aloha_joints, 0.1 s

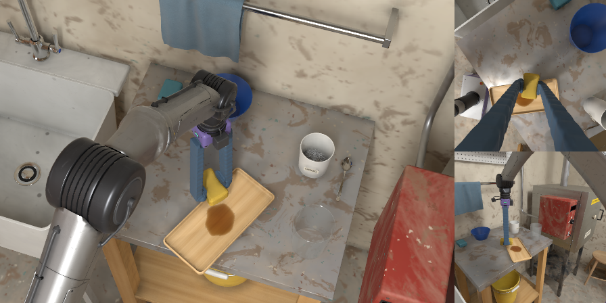R joints 55 46 81 0 53 -61, 493 -663 78, 0 1 -100, 10 -100 -1, 47. Torso joints 230. Camera -223 -311 1634, 44 -24 -87, -46 -89 1
[0.965, 0.798, 1.420, 0.008, 0.930, -1.069, 0.25, 0.230]

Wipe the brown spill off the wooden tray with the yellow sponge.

[0.998, 0.821, 1.369, -0.010, 0.944, -1.231, 0.24, 0.230]
